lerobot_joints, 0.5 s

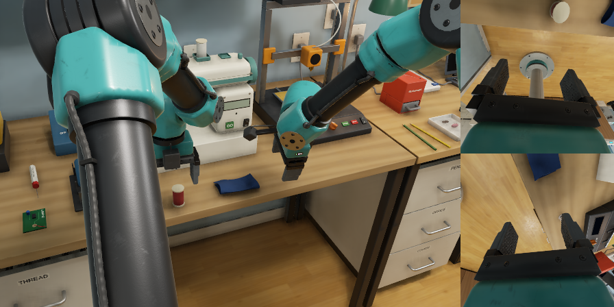R joints -7 47 105 -58 26 -29, 707 -179 107, 28 -1 -96, 96 -7 28, 79. L joints -16 48 96 -27 46 36, 665 110 142, -1 0 -100, -1 -100 0, 94. Camera -64 214 699, 79 -26 -56, -29 -96 3
{"right_j1.pos": -7.0, "right_j2.pos": 46.6, "right_j3.pos": 104.6, "right_j4.pos": -58.3, "right_j5.pos": 25.9, "right_j6.pos": -29.1, "right_grip.pos": 84, "left_j1.pos": -15.8, "left_j2.pos": 47.6, "left_j3.pos": 95.5, "left_j4.pos": -27.3, "left_j5.pos": 46.2, "left_j6.pos": 36.1, "left_grip.pos": 100}

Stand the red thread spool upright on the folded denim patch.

{"right_j1.pos": -1.6, "right_j2.pos": 41.4, "right_j3.pos": 99.8, "right_j4.pos": -39.5, "right_j5.pos": 33.3, "right_j6.pos": -54.2, "right_grip.pos": 100, "left_j1.pos": -17.2, "left_j2.pos": 53.0, "left_j3.pos": 91.9, "left_j4.pos": -27.7, "left_j5.pos": 44.8, "left_j6.pos": 38.2, "left_grip.pos": 100}
